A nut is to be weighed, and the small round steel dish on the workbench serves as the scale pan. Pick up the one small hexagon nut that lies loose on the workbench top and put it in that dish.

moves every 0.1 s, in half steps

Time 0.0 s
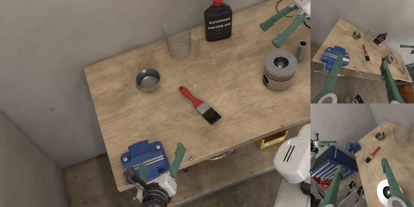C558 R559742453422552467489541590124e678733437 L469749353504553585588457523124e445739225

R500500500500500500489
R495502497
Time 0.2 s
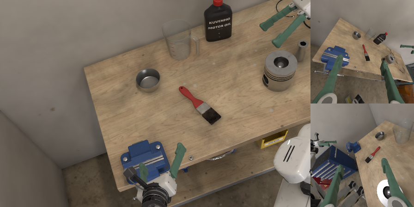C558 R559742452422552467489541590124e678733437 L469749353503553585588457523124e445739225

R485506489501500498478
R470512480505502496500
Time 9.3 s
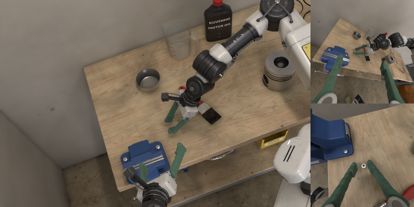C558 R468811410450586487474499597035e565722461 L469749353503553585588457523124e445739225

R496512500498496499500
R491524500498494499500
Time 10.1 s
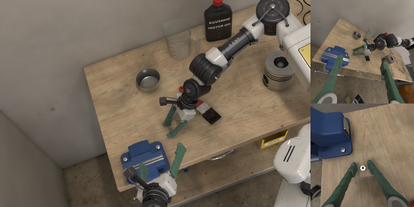C558 R465818410451586483468500595035e563727461 L469749353503553585588457523124e445739225

R500504500
R500502500500500500466
hold
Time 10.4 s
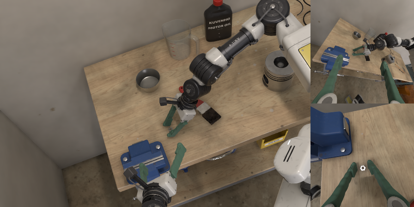C558 R465818410451586483468500595035e563727461 L469749353503553585588457523124e445739225

hold
hold
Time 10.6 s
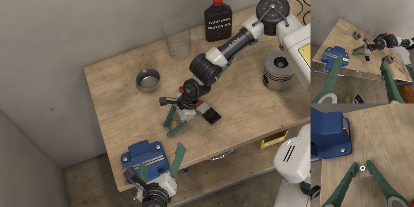C558 R465818410451586483468500595023e563727461 L469749353503553585588457523124e445739225

hold
hold
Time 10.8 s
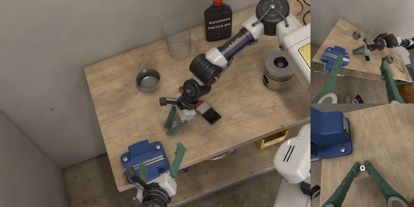C558 R465818410451586483468500595016e563727461 L469749353503553585588457523124e445739225

hold
hold
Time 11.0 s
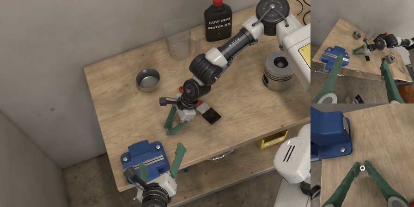C558 R465818410451586483468500595015e563727461 L469749353503553585588457523124e445739225

R499490502
R497476505
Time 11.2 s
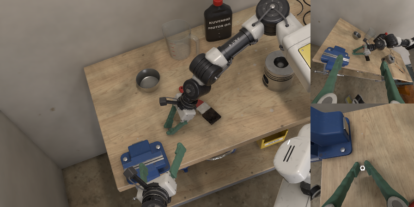C558 R465818410451586483468500595015e563727461 L468749353503553585588457523124e445739225

R493456517500504500500
R487442532500508500500e513468501
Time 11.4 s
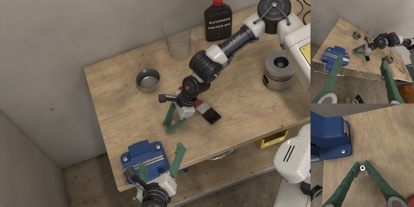C558 R465813412451586484469500595015e564725461 L468749353503553585588457523124e445739225

R479440553500516500500e509464496
R469446570500522500500e507466495
